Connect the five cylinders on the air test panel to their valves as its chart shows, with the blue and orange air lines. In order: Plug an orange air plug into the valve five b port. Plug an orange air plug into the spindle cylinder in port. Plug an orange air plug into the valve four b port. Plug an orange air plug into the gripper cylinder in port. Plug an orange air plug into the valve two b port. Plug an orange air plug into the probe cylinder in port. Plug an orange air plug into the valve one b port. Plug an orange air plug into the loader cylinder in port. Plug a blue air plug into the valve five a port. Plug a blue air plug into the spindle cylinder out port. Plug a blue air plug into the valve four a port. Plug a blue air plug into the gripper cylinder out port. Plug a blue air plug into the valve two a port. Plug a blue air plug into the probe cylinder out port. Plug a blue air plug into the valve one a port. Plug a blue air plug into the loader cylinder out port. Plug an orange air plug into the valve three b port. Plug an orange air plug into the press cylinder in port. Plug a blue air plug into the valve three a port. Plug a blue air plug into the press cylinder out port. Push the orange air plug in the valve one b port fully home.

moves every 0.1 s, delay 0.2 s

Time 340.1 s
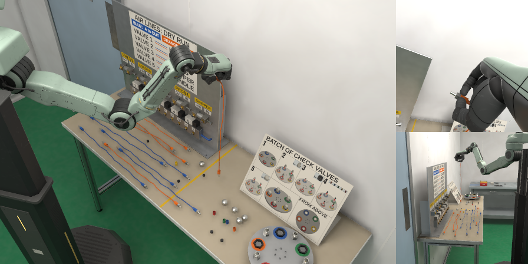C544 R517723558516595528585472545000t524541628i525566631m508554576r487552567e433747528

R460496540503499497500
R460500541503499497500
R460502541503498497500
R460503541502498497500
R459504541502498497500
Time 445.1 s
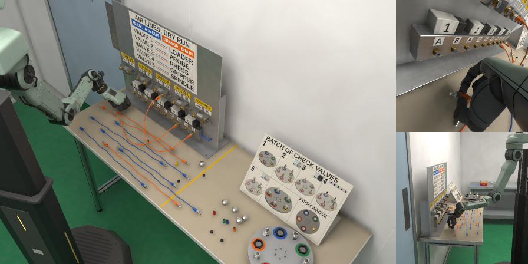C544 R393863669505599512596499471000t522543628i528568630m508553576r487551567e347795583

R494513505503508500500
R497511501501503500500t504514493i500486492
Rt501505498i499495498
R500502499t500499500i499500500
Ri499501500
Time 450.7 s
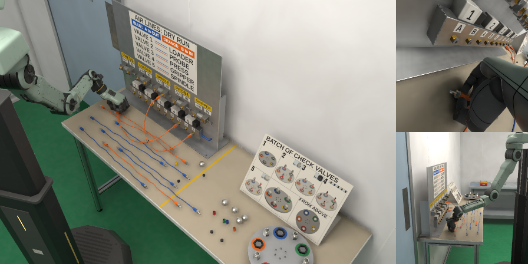C544 R391870671503600499598497479000t522542627i527568629m508552586r487548576e347789592

R500490497m500500496r500500497
R500488496m500500496r500501497
R500487496m500500496r500501497
R500488497
R500494498m500501497r500501497
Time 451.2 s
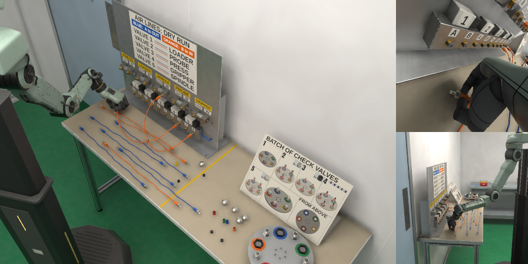C544 R391864669503600499598497479000t522542628i525568630m508553579r487549572e347791588

R500498499
hold
Rr500502499
R500498500
R501490499
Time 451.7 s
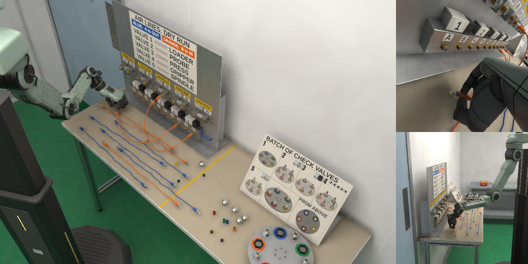C544 R391862668503600499598497479000t522542628i525568630m508554576r487550568e347792587

R503481497
R509475492501500500500
R514472486
R519468480501500500500
R523464477502500500500
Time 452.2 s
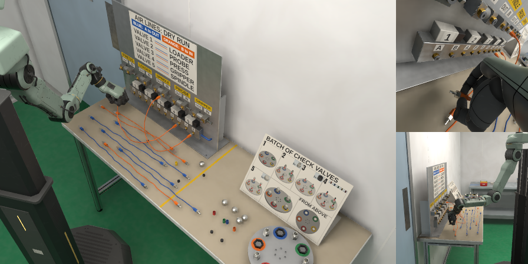C544 R394851665503600500598497479000t522542628i525568630m508554576r487552568e348795582

R524462476502500500500
R524462476501500500500
R524463476501500500500
R524462476501501500500
R524462475501501500500
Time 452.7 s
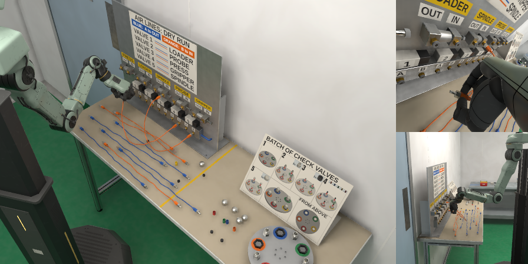C544 R407830652502600504598499479000t522542628i525567630m508554576r487552568e351799573

R524462475501500500500
R524462476501500501500
R524462477501501500500
R523463477500503495500
R522463477499505490500
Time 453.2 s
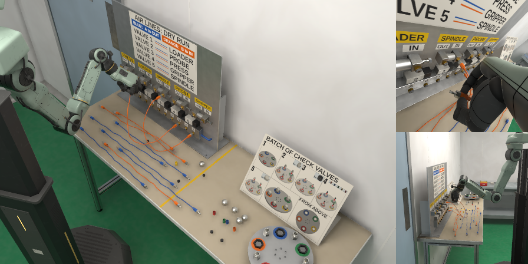C544 R420809639502600508598500478000t522542628i525567630m508554576r487552568e357798572

R521463477498507486500
R521465478497509485500
R523470476497510486500
R527476473497511488500
R532486469499511493500
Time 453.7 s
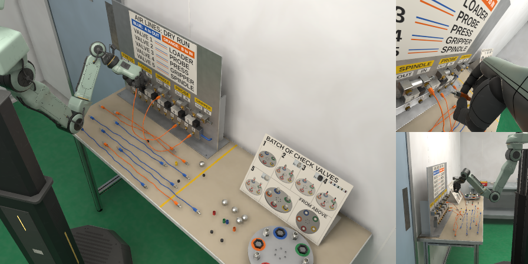C544 R434790626525597503591478466000t522542628i525567630m508554576r487552568e360798572

R535498466501510498500
R536509465503510503500
R535517466505509506500
R534520467507508507500
R534521467507508507500
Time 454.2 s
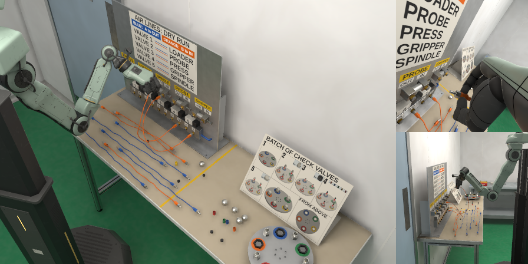C544 R452790607525597502583479448000t522542628i525567630m508554576r487552568e368797568

R534521467508508507500
R533521467508508506500
R533522467508507506500
R534522467508507506500
R534522469506508503500
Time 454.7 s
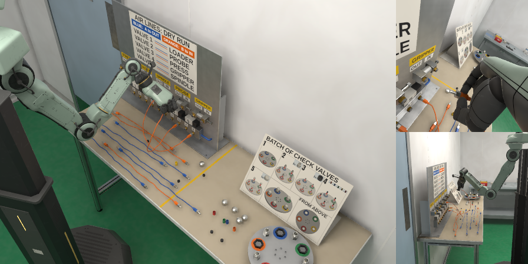C544 R471802589513598513576499435000t522542628i525567630m508554576r487552568e378796560

R535524475504509500500
R535526490502509499500
R533528504501508498500
R527526514501507498500
R520523519501506498500
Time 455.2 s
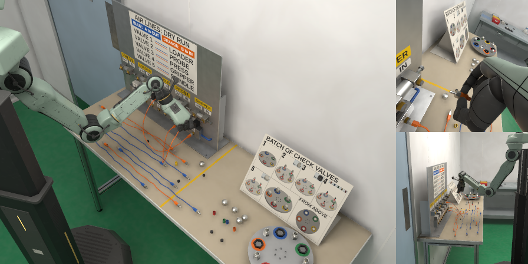C544 R490816580512597519565507424000t522542628i525567630m508554576r487552568e388792557

R514517517501504498500
R509512512
R504506507500501499500
hold
hold
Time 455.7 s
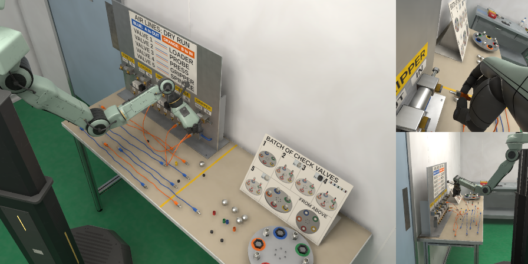C544 R497825587515597519559507420000t522542628i525567630m508554576r487552568e392788561

hold
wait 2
R499500501
hold
hold
R500500500
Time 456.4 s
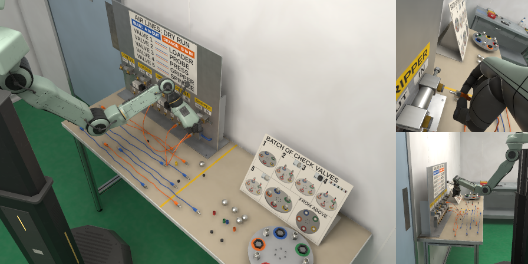C544 R497825587515597519559506420000t522542628i525567630m508554576r487552568e392788561

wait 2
R502500502
R504499503500500501500
R505499503
R504499503500501501500
R503499503
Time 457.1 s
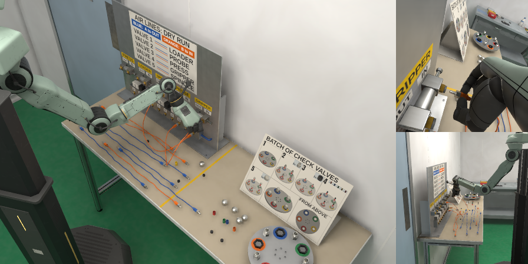C544 R499825588514597519559507420000t522542628i525567630m508554576r487552568e394787562

R503498503
R503498503501500499500
R503497503502500497500
hold
Rt503516493i504483489
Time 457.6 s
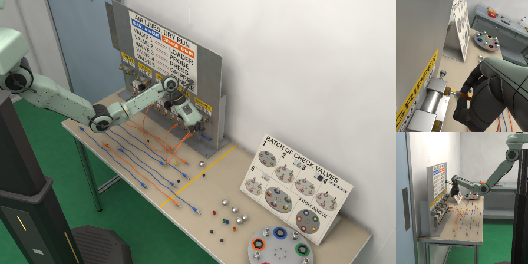C544 R500824590516597520558507419000t522542628i525568630m508554576r487552568e395786563

hold
hold
R501498502500500499500
R502497503501501498500
R502496504503502496500
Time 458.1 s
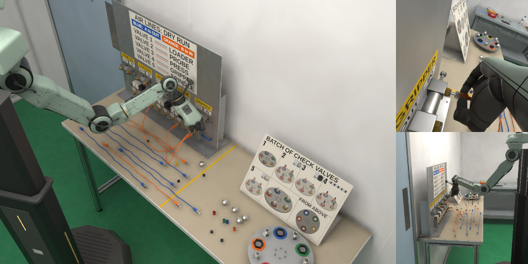C544 R501824590517596520558507419000t522542628i525568630m508554576r487552568e395786563

R503495505503501496500
R504496506501500497500
R504497506
R505496507501500499500
R506496508
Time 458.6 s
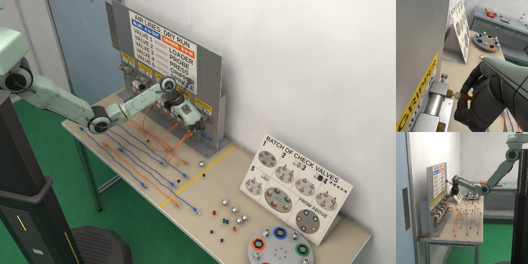C544 R501823591521595522557507418000t521543628i525568630m508554576r487552568e394787562

R507496509
R507496510
R507497511501499498500t506516491i504483490
R501501501500500500500
hold
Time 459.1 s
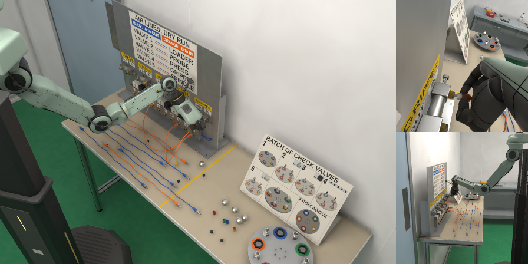C544 R502823592522595524557507418000t518543627i525568630m508554576r487552568e394786563

hold
hold
hold
hold
R500500500
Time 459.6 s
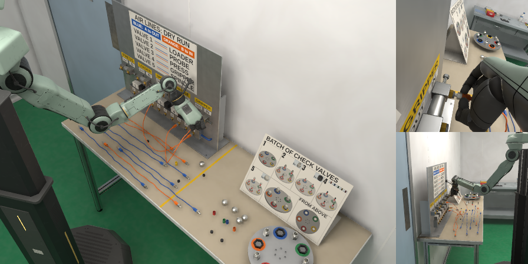C544 R502823592522595523556507418000t519543627i525568630m508554576r487552568e394786563

R499500499
hold
hold
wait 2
R499499499
hold
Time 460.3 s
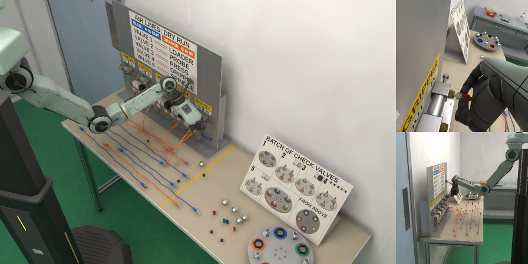C544 R502823592522595523557507418000t519543627i525567630m508554576r487552568e394787563

hold
Rt502510495i502490494
Rt500502499i500498499
Rt500499500i500501500
hold
Rt501500500i500501500
R499500500t501500500
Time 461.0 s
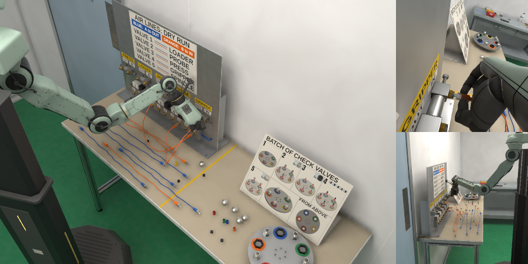C544 R502823591521595523556507418002t519540628i524569631m508554576r487552568e394787562

Rt500497499i499503499
hold
hold
Rt501500501i500503500m500499504r500498504
R499499499499499501500t502501501m500500507r500497507
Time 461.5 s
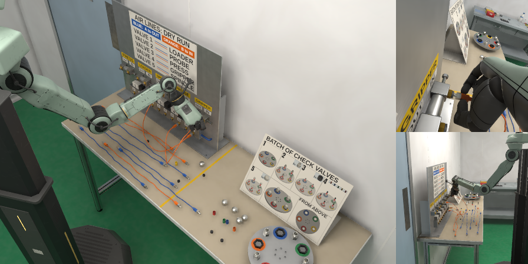C544 R502823591522595523556507418006t519538627i524572630m508554576r487552568e394787562

R497498496498495502500t502501501m500501508r500497508
R495498494498492503500i500500501m500500507r500499507
R494499493498491504500m500499506r500500505
R494499493497491503500t501500501m500499505r500500503
R494501493497491503500r500500502
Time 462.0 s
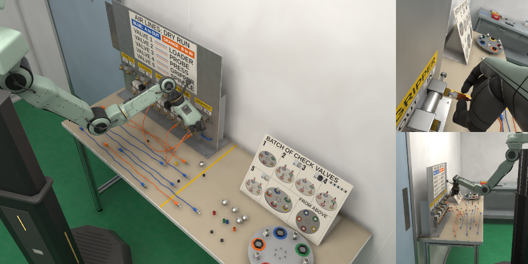C544 R500822589515596522564507424006t521538628i524574631m508553586r487549578e393788561

R495501494497492503500
hold
hold
Rt500501500i500499500
Rt500504500i500495500
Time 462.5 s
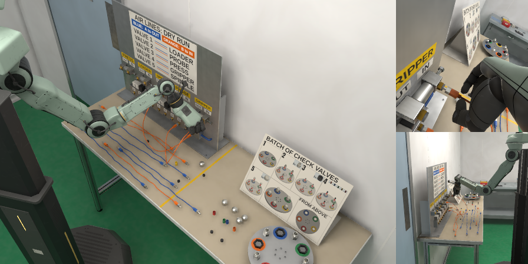C544 R497823587509598520572507431006t522538629i524574631m508552589r487549580e392789559

Rt500505500
Ri501494500
Rt500503500i501494500
Rt500503500i501495500
Rt500503500i500495500
Rt500501499i500497499
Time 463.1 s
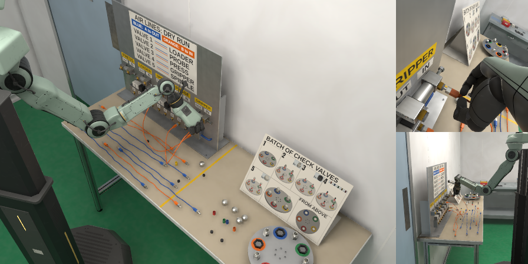C544 R497823587509598520572507431000t522544629i525566631m508552589r487549580e392789559

Rt501508496i501491495m500500498r500500498
Rt502515492i503485491m500500496r500500496
Rt503518490i504483489
Rt503517490m500500496r500500496
Rt503517490i503484489m500500496r500500497
